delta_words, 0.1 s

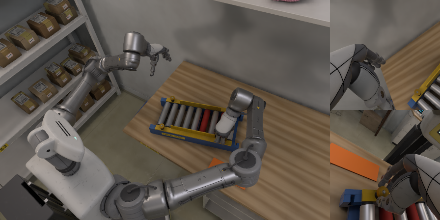R 163 1010 535, -1 100 0, -72 0 -70, 18, tips 15 31 134, 27 66 135, 5 65 135, -11 46 60. L -113 755 808, 0 100 0, -60 0 -80, 104, tips 9 10 133, 25 -112 135, 7 -113 135, -11 -113 131. Base. Camera 1103, -10 80 59, 99 12 0

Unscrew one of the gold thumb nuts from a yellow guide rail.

R right 1 up 1 ccw 14 close 15t502531488i497484493m500485492r500499501 L right 0 tipaway 0
